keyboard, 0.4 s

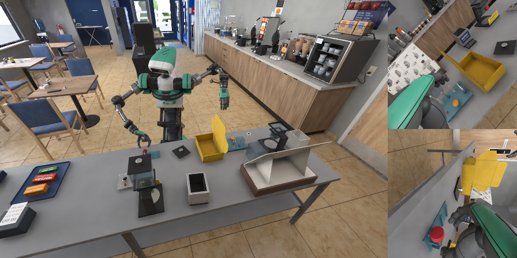R -402 900 935, 17 60 -78, 98 0 21, 48, tips 15 15 125, 24 78 126, 7 78 126, -10 40 66, -22 39 60. L 223 668 1180, 0 100 0, 2 0 100, 96, tips 15 26 115, 21 -118 116, 4 -119 117, -12 -120 113, -29 -116 93. Base. Camera 963, 0 61 79, 100 1 0

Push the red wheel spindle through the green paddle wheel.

R> d3 f27 s13 i1 e1 x8 thumb 0 5 0 index 0 -5 0 middle 0 -5 0
